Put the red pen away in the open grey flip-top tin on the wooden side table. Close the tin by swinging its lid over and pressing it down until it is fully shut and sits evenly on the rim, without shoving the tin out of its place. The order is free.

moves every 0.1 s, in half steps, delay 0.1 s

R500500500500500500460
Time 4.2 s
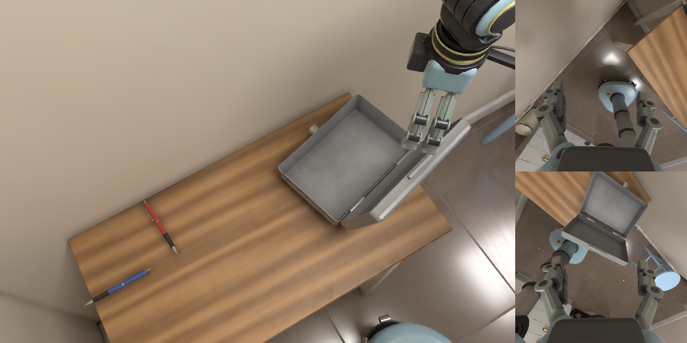C567 R550654338500600500527500596104e625588366 L434675206500600500527500596104e506644185

R489510489493506506460
R473528472484516513460e500524504
R462540461477522519460e499526502 L502498501
R458540459475522520460e501532503
R457538463473522519463e513584499 L501498498
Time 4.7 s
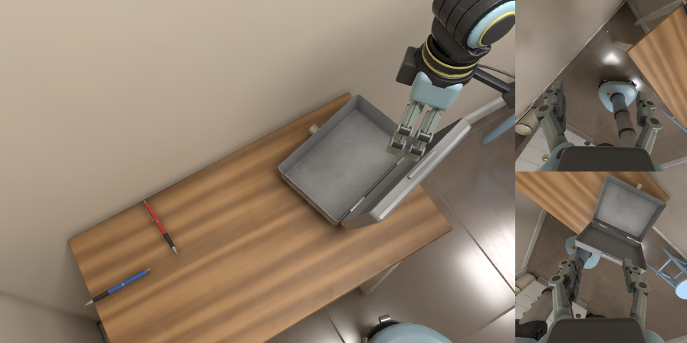C567 R544661331488598486539518590054e624593366 L434675206500600500527500596104e506644186

R456538471473522519500e516610493
R454536481473524519500e513592490
R453534487473524519500e510570487
R454532496473524517500
R456528506473522517500
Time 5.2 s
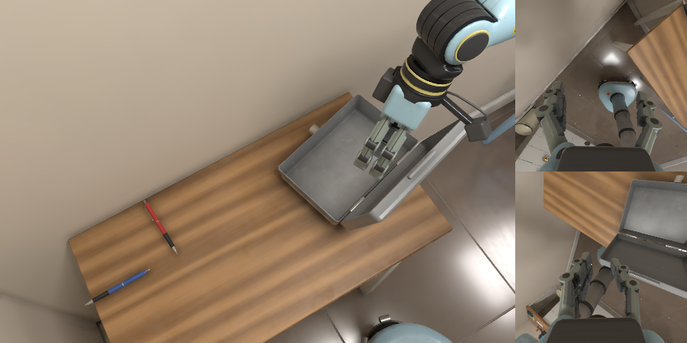C567 R532671326468588466552546572032e628617363 L434675206500600500527500596104e506644185

R460526514472522516500
R460526518472524516500
R461526521472524516500
R466522520472522515500
R471518523472524515500
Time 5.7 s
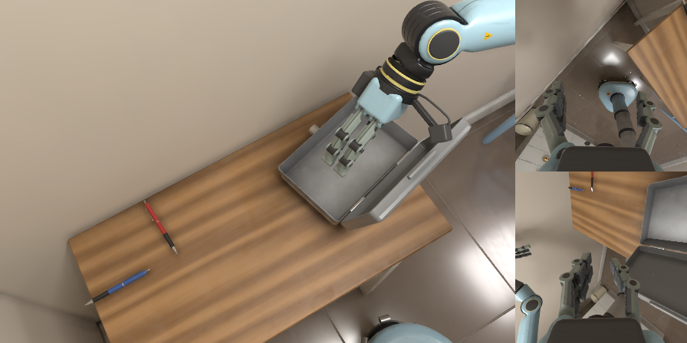C567 R521678330449572452556570544032e630630359 L434675206500600500527500596104e506644185

R474514526472524515500
R478512528473524513500
R481510525471524512500
R486506524471526512500
R487504525474526511500
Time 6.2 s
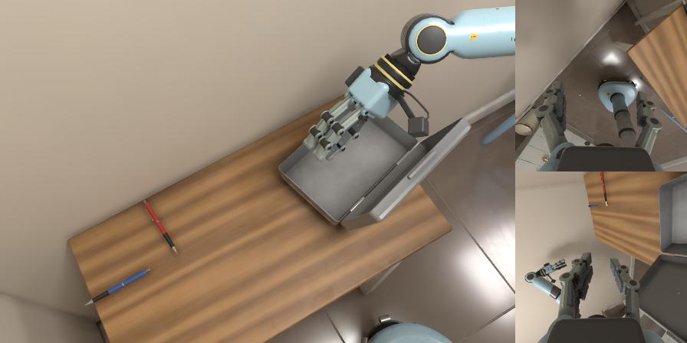C567 R515681336431551449554583510032e632636355 L434675206500600500527500596104e506644185

R488500523474526511500
R491496522472526510500
R491494522473528508500
R490490520475528509500
R488486514475528507500
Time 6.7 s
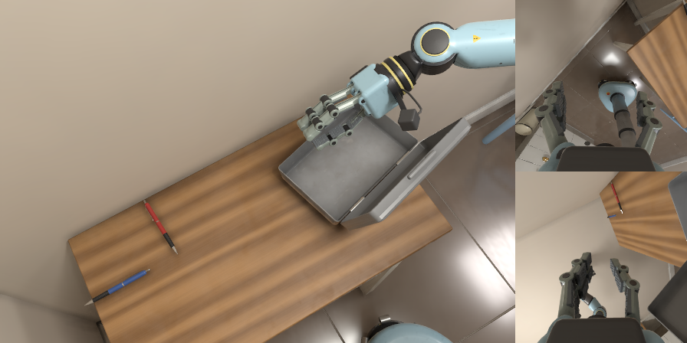C567 R512680343416533458546585476032e635638353 L434675206500600500527500596104e506644185

R488484513475530507500
R487482510474530505500
R488480508474530505500
R489478506475530503500
R487478505476530501500
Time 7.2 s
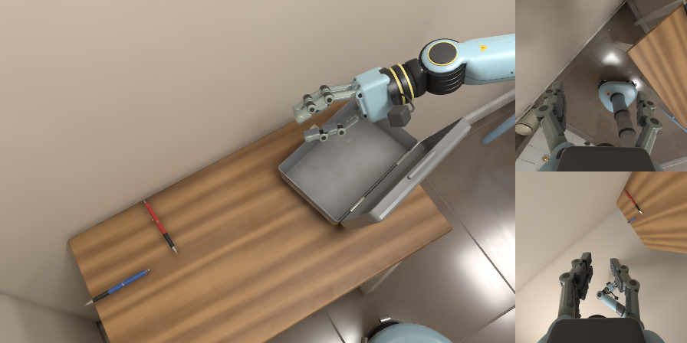C567 R509675345406523476532577445032e638638352 L434675206500600500527500596104e506644185

R488478504476530501500
R491482501476530501500
R497488501476530501500
R500490500476532501500
R502496501476532501500
